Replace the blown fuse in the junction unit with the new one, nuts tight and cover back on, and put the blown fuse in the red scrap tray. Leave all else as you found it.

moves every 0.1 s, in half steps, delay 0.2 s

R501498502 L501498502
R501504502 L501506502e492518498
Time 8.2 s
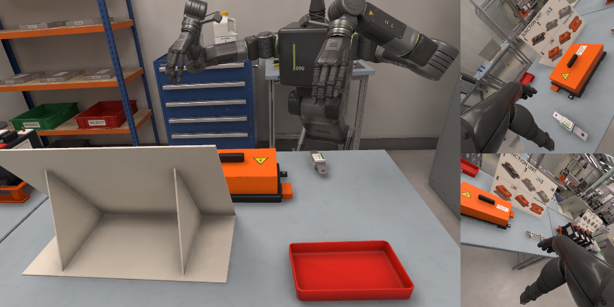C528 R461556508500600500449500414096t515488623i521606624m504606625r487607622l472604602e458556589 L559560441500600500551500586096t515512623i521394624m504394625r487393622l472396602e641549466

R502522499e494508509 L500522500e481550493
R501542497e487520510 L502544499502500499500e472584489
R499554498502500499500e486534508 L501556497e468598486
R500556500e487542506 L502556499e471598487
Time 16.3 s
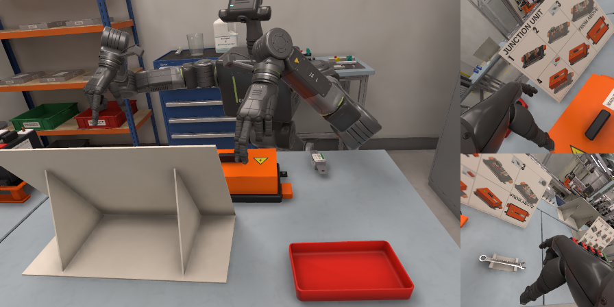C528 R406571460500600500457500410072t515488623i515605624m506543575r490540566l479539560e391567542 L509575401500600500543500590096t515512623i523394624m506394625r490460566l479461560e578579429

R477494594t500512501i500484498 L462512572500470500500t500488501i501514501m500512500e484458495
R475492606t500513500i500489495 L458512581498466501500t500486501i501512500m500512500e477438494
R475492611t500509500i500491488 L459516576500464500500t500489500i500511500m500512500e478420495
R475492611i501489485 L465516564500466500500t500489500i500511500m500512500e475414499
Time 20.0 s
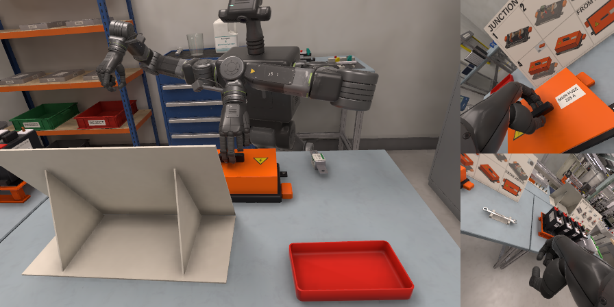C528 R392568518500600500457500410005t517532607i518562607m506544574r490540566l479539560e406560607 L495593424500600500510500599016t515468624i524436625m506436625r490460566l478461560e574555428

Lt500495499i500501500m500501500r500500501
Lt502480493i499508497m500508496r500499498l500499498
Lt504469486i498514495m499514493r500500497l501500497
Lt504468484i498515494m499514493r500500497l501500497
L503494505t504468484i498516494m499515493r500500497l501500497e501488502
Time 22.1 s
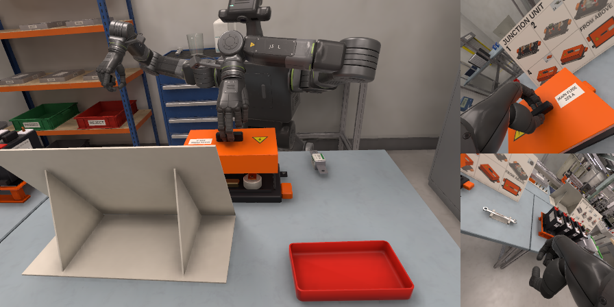C528 R392568518500600500457500410005t517532607i518562607m506544574r490540566l479539560e406560607 L495578425500600500510500599011t515465623i523439625m506439625r490457556l478458551e575539433

L520498495t501481493m499510496
L552498483
L586498471
L607496465498502501500
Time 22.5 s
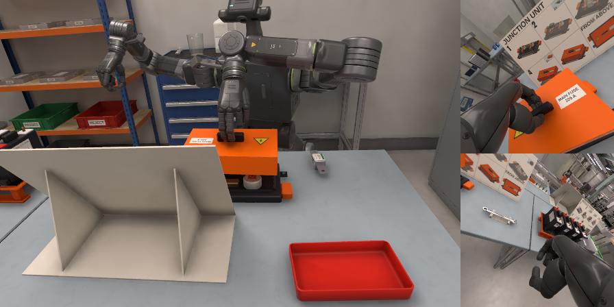C528 R392568518500600500457500410005t517532607i518562607m506544574r490540566l479539560e406560607 L497578424500600500510500599011t515465623i524439625m506439625r490457556l478458551e576539433

L616498460
L618498459t501482494i498509497m500509496e616526532
L616500460e611528539
L616498463e605528546
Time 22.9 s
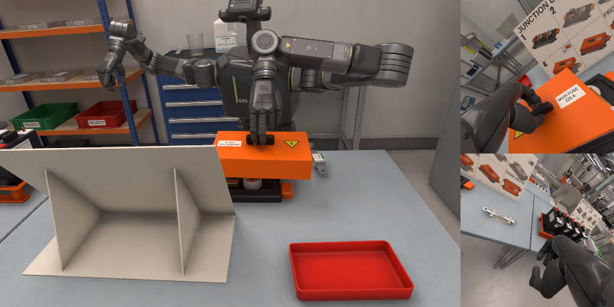C528 R392568518500600500457500410005t517532607i518562607m506544574r490540566l479539560e406560606 L517578416499600499511501599011t515465624i524439625m506439625r490457556l478458551e595544434

L617500462499500498500t502484494i499508497m500508496e602532552
L616496460
L616498460499502498500t501485495
L616498460
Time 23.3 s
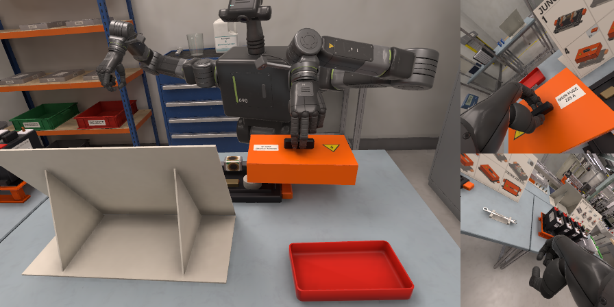C528 R392568518500600500457500410005t517532607i518562607m506544574r490540566l479539560e406560607 L537578409499600499511501599011t515465624i523439625m506439625r490457556l478458551e617550443

L616500460498502501500t501484494
L616500460
L607514463
L595540466497500499500
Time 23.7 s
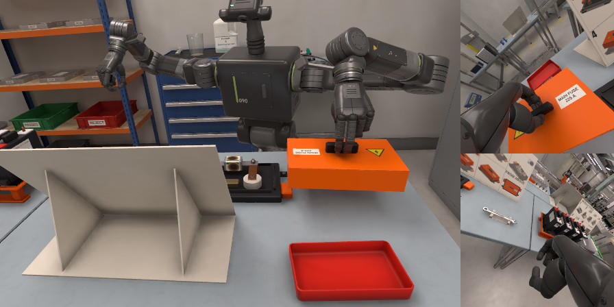C528 R392568518500600500457500410005t517532607i518562607m506544574r490540566l479539560e406560607 L562579400499600498512502599011t515465624i523439625m506439625r490457556l478458551e632557454

L567564478t502482494
L535576489
L508566498
L498544501
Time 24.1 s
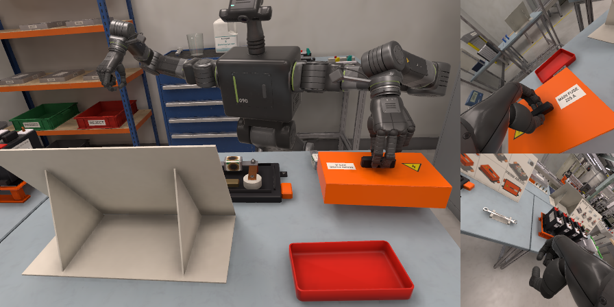C528 R393568518500600500457500410005t517532607i518562607m506544574r490540566l479539560e406560607 L579588394499600497513503599011t515465624i523439625m506439625r490457556l478458551e641563465

L498528501500500500500
L498522501t501484494
L500518500t501492498i499504499m500504499
Lt500499500i500501500m500501500
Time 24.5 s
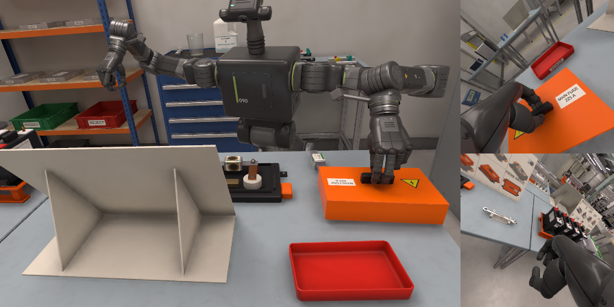C528 R392568518500600500457500410005t517532607i518562607m506544574r490540566l479539560e406560607 L579596394500600497513503599011t515465624i523439625m506439625r490457556l478458551e643565468

L500500500t500501500i500499500m500499500
Lt500501500i500498500m500498500
Lt500502500i500498500m500498500
Lt500502500i500497500m500497500
Lt500509500i500493500m500493500r500502503l500501503
Lr500503504
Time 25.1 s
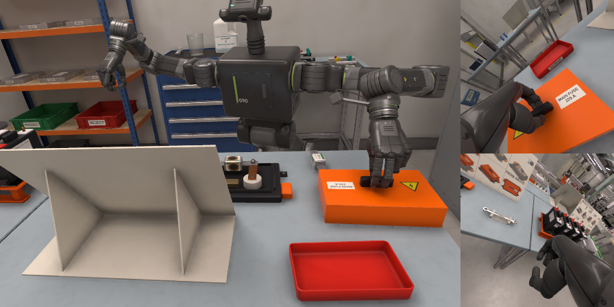C528 R392568518500600500457500410005t517532607i518562607m506544574r490540566l479539560e406560607 L579599394500600497513503599016t515467624i523437625m507437625r490457556l478458551e643565469

Lr500502506l501502506
Lr500500504l500501503
Lr500500503l500500503
Lr500500502l500500502
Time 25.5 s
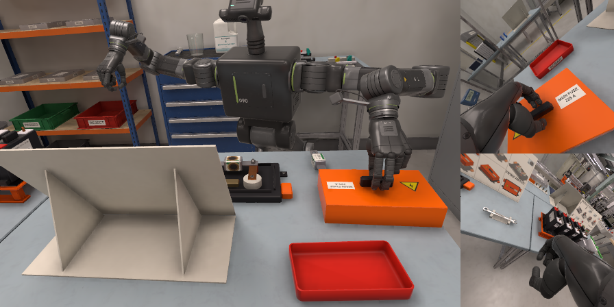C528 R392568518500600500457500410005t517532607i518562607m506544574r490540566l479539560e406560607 L579599394500600497513503599031t515476624i523430625m507430625r490460560l478460555e643565469

Lr500500502
Lr500500502l501500501
Lr500500502l501500501
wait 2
Ll500501501
hold
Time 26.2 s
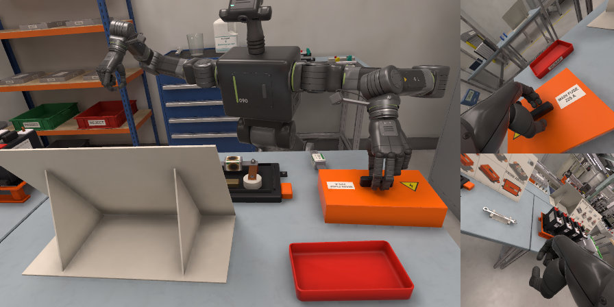C528 R392568518500600500457500410005t517532607i518562607m506544574r490540566l479539560e406560607 L579599394500600497513503599032t515476624i523430625m507430625r490460566l479461560e643565469

L499500498
L496500497
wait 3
E498500
E486500
E468500
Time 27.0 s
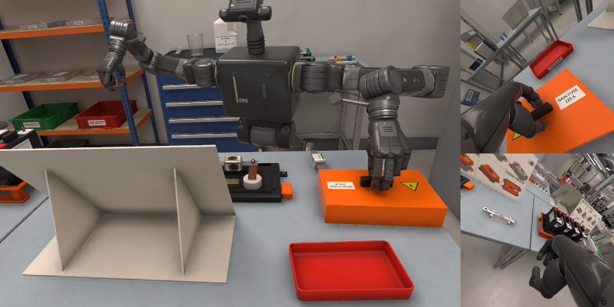C528 R392568518500600500457500410005t517532607i518562607m506544574r490540566l479539560e406560607 L578599394500600497513503599032t515476624i523430625m507430625r490460566l478461560e643565468

E456500
E462500
hold
hold
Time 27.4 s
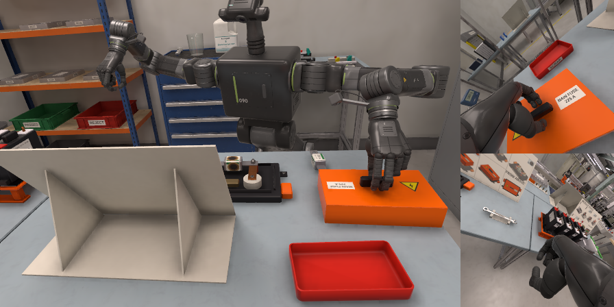C528 R392568518500600500457500410005t517532607i518562607m506544574r490540566l479539560e406560607 L578599394500600497513503599032t515476624i523430625m507430625r490460566l478461560e643565468

hold
hold
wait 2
R527504475 L502474503
R555510450500498500500 L504446509500502500500
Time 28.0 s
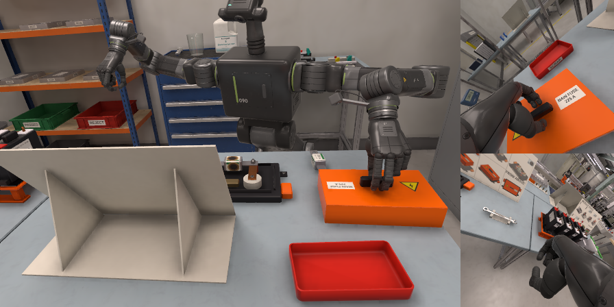C528 R392568518500600500457500410005t517532607i518562607m506544574r490540566l479539560e406560607 L578599394500600497513503599032t515476624i523430625m507430625r490460566l478461560e643565468

R578516427500496500500 L511420524500508500500
R583518421500496500500 L517414543502514499500
R586518421500496500500 L526420563503522500500
R588518420500496500500 L531428576504528499500
